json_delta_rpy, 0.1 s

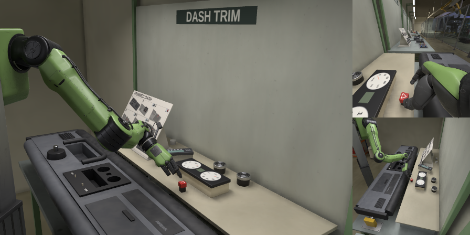R 270 -568 956, 26 -50 -83, -84 -54 6, 27, tips 15 17 124, 15 76 126, 6 44 74, -10 40 66. Base. Camera -879 -794 1505, 94 19 -27, 20 -98 1

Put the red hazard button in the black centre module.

{"arm": {"position": {"x": 1.1, "y": -4.2, "z": -8.8}, "rotation": {"roll": 0.6, "pitch": -0.2, "yaw": 0.4}}}
